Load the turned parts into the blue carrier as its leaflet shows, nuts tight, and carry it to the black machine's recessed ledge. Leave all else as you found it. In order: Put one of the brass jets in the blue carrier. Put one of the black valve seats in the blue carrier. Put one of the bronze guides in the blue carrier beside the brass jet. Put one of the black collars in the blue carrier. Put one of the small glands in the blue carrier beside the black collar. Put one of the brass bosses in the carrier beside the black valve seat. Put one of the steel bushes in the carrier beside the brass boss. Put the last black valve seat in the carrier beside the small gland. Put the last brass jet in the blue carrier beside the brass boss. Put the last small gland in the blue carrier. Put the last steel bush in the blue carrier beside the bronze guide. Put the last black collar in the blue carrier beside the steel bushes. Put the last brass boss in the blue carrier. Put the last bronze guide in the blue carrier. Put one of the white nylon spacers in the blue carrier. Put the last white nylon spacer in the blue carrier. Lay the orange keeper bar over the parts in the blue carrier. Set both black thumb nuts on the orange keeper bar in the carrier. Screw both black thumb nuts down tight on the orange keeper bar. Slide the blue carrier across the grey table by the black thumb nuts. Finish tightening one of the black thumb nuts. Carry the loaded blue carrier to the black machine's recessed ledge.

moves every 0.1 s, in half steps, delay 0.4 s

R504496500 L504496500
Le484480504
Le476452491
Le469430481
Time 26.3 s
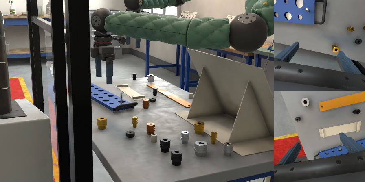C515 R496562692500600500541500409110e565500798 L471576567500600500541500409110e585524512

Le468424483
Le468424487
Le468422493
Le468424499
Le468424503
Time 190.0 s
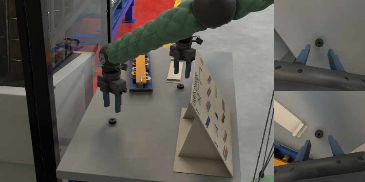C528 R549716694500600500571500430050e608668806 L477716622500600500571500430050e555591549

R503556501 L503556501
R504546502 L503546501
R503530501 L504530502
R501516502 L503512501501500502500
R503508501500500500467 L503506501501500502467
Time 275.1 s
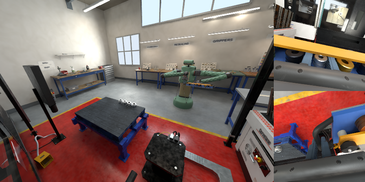C523 R731664689474587458585500448012e652640793 L783660655448492415415501552031e931626682

B517464500
B519460500
B521456500
B523452499
B525448500
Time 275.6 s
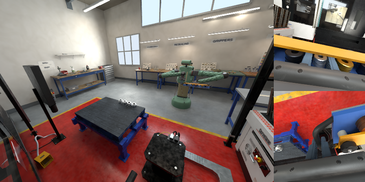C523 R716664690474586457585500448012e638640794 L768660656448492415415501552031e917626683

B526445500
B528442499
B530439499
B530437500
B532433500
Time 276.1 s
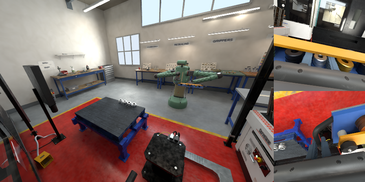C523 R690664693474586457585500448012e613640797 L742660659448492415415501552031e892626686

B532432499
B534430499
B534430500
B534429500
B534428499
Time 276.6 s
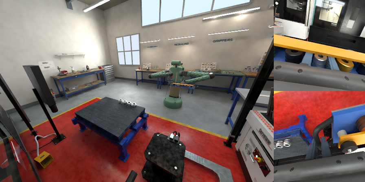C523 R654664697473586457585500448012e578640801 L706660663447492415415501553031e857626689

B535427499
B535427499
B534428500
B533431500
B534430500
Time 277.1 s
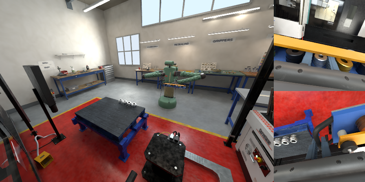C523 R614664702473587458585500447012e539640805 L666660667447492415415501553031e818626694

B532434500
B531435499
B531436499
B530439500
B528441500
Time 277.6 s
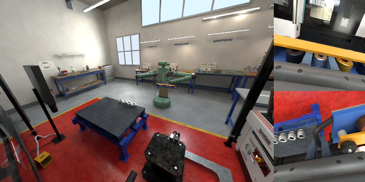C523 R574664707474587458585500447012e498640810 L626660672447492415415501553031e777626698

B526445500
B525448500
B523453500
B521455499
B519460499
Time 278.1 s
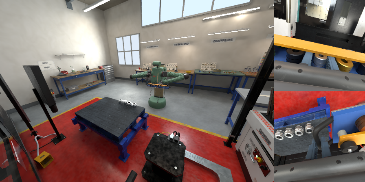C523 R539664711473587458585500447012e463640814 L591660676447492415415501553031e742626702

B517464500
B515470500
B513473500
B511478500
B508483500
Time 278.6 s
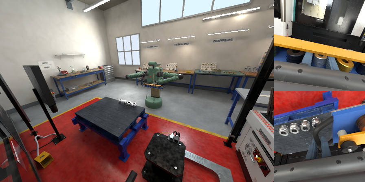C523 R513664714473587458585500447012e437640818 L566660679447492415415501553031e715627705

B505489500
B503493500
hold
hold
hold
